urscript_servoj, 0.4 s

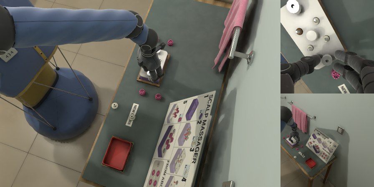R joints 136 -9 -133 100 -33 37 -136, 681 205 89, 1 1 -100, 92 -40 0, 28, tips 0 -26 177, 15 24 178, -15 24 178. Torso joints 480. Camera 942 -239 1114, -23 30 -93, 87 48 -5
servoj([2.3785, -0.1506, -2.3138, 1.7376, -0.5785, 0.6493, -2.3762])
rq_move(208)
set_thumb([0.000, -0.026, 0.177])
set_index([0.015, 0.024, 0.178])
set_middle([-0.015, 0.024, 0.178])
set_torso([0.480])

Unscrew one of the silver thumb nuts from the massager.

servoj([2.2816, -0.0861, -2.1755, 1.7212, -0.8122, 0.5948, -1.6439])
set_thumb([0.000, -0.027, 0.177])
